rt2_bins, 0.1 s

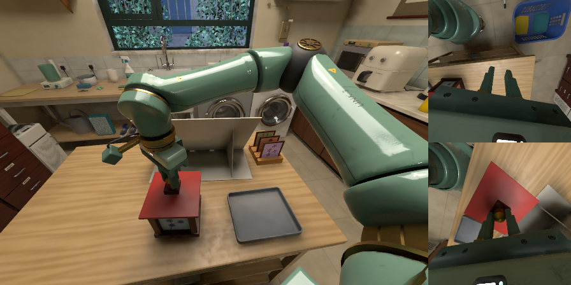R 441 -73 191, 0 0 -100, 95 33 0, 25. L 371 333 275, 1 -1 -100, 68 74 0, 24. Base. Head -31 38. Camera 175 -44 502, 68 -40 -62, -51 -86 0

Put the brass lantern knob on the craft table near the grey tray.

0 128 128 128 128 128 170 255 128 128 128 128 128 128 200 128 128 128 128 128
